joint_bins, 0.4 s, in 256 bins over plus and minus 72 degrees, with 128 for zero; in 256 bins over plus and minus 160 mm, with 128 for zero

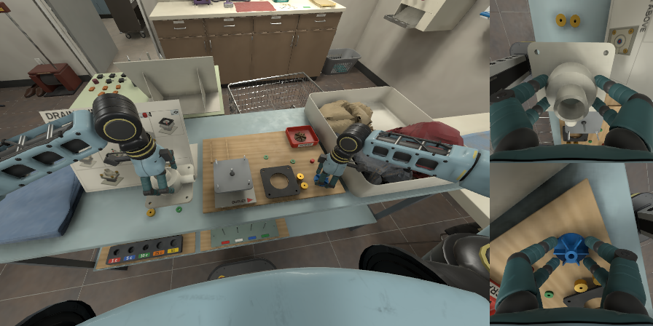R joints 71 80 -93 112 78 -71 -117, 395 -360 31, 0 0 -100, -88 48 0, 38, tips 18 -27 131, 19 27 131, -19 27 131, -19 -27 131. L joints 80 55 -77 124 87 -97 -112, 390 176 171, 0 0 -100, 100 0 0, 60, tips 19 38 125, 19 -38 126, -19 -38 123, -19 38 123. Torso joints 713. Base. Head -9 54. Camera 125 -12 583, 57 -9 -82, -15 -99 0

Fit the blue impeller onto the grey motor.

128 128 128 128 128 128 128 24 128 138 128 128 119 128 128 118 128 128 137 128 128 128 128 128 128 128 128 101 128 128 128 128 128 128 128 128 128 128 128 128 128 128 128 128 128 128
